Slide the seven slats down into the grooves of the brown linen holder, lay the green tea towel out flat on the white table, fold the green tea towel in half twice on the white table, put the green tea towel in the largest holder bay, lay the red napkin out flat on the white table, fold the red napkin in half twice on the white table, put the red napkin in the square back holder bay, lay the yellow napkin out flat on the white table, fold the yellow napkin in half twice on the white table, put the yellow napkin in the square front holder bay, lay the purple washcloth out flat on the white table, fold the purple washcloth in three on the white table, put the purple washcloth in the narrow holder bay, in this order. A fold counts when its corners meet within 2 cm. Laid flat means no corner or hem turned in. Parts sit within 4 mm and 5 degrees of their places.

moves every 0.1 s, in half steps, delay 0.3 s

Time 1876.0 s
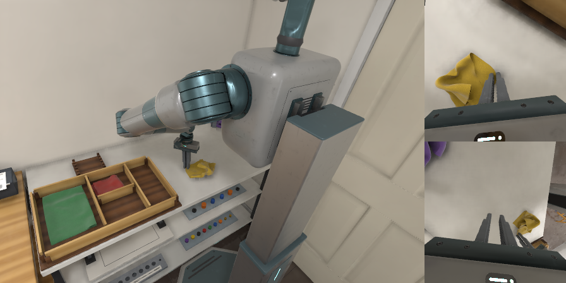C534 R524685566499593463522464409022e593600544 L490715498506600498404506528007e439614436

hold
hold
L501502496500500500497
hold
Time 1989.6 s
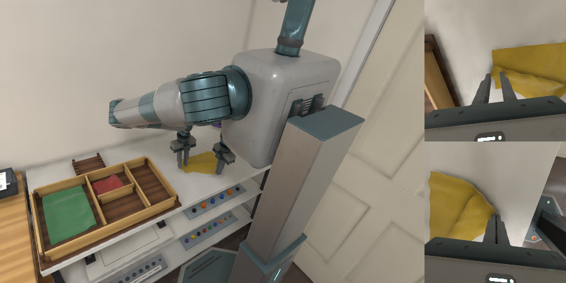C534 R534715493493600507564509424002e592609540 L484711495503600502581496558025e433606437

L493502492504500495500
L496504495
L498506496e500498500
L498508499501500498505
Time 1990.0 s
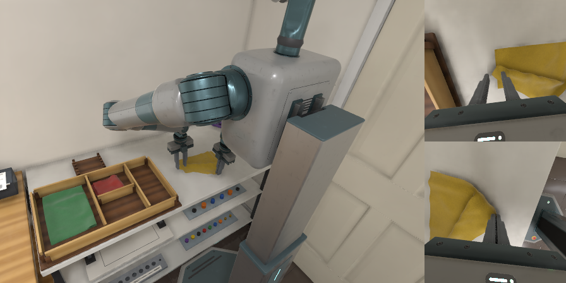C534 R534715493494600507564509424002e592609540 L482711494507600505581491558033e430606433

L498510499
L501510498
L502510497500500500496
L501508498500500500493
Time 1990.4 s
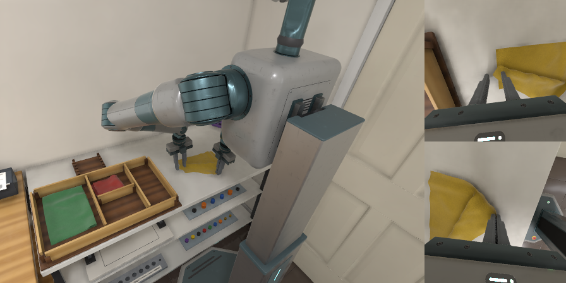C534 R534715493494600507564509424002e592609540 L482713494508599506581490558039e429606432

L503506500
L503502500500500500496
L504500501
L504500501500500500496
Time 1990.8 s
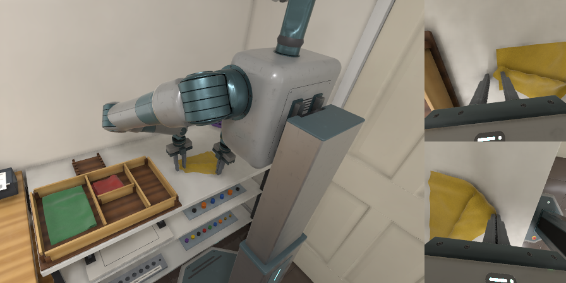C534 R534715493494600507564509424002e592609540 L482714494508599506581490558031e429607432

L506500502
L506500502501500498496
L508500503
L506500502501500498497
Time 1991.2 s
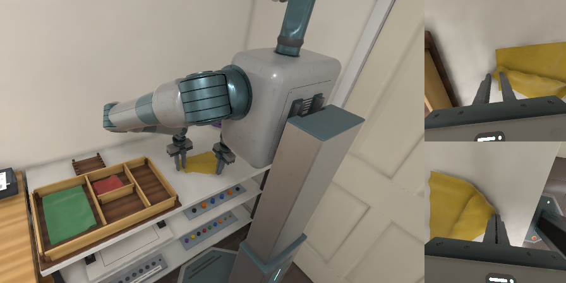C534 R534715493494600507564509424002e592609540 L482715494508600506581490558024e430607432

L506500502
L506500502500500500497
hold
L503500502500500500497
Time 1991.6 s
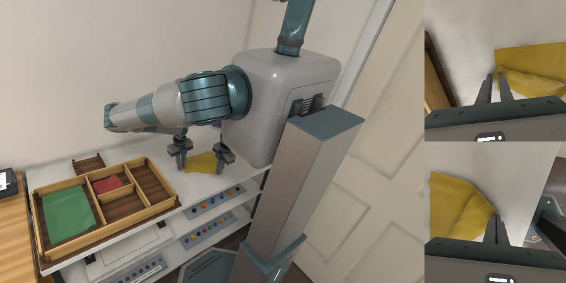C534 R534715493494600507564510424002e592609540 L483715494508599506581489558017e430607432

hold
hold
hold
hold
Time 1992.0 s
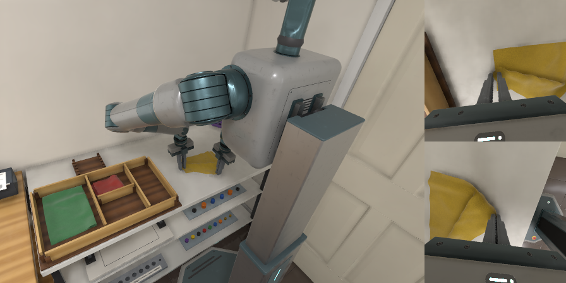C534 R534715493494600507564509424002e592609540 L484715495509599506581489558012e431608433

hold
L501500498500500500504
hold
L500500497500500500497
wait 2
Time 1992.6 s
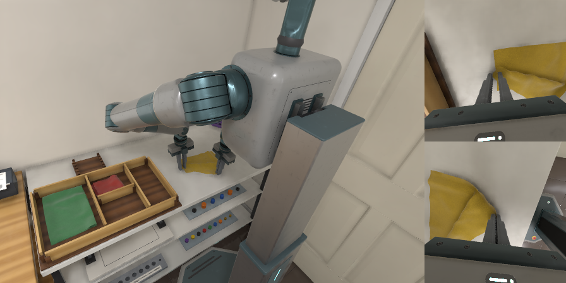C534 R534715493494600507564510424002e592609540 L484715495509599506581489558016e431608433

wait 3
L501500498502500501497
hold
L501500498500500500509
hold
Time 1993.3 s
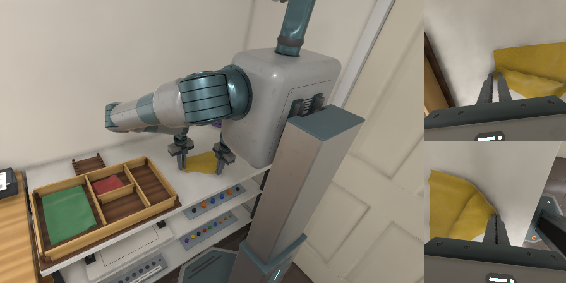C534 R534715493494600507564509424002e592609540 L484715495509599506581489558013e431608433

L501500498500500500497
hold
L503500500500502500497
hold
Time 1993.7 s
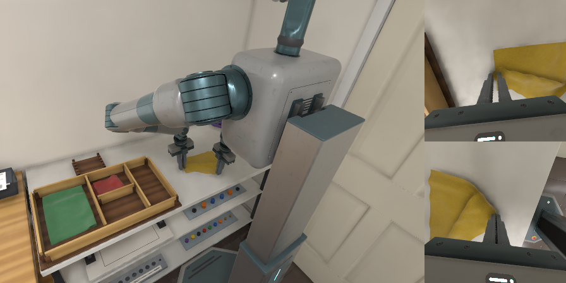C534 R534715493494600507564510424002e592609540 L484715495509599506581489558012e431608433

L503500500499500502506
L504500501500500503500
L504498501500500503495
L506496502499500502500
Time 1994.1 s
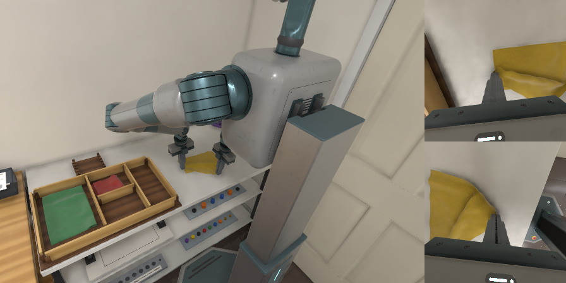C534 R534715493494600507564510424002e592609540 L484715495509599506581489558000e431608433

L504496501498500503500
hold
L503492500498498503500
L501488498498496503500
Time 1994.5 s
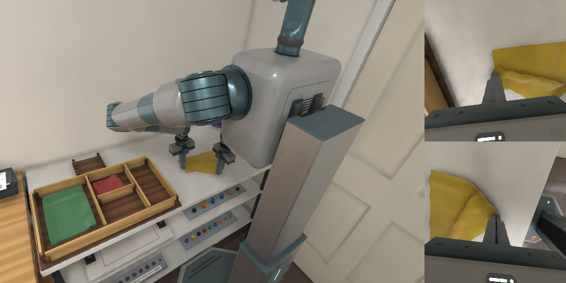C534 R534715493494600507564509424002e592609540 L485715496507600506581491558000e432608434

L501484498496494505500
L500482497496494505500
L500482497495494506500
L501482498495494506500
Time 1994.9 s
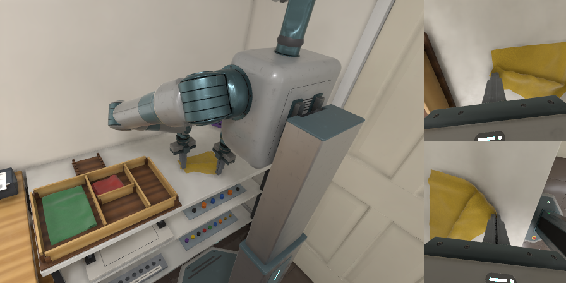C534 R534715493494600507564509424002e592609540 L485713496505600504581493559000e433607436

L501484498495494506500
L501486498
L501490498499496504500
hold
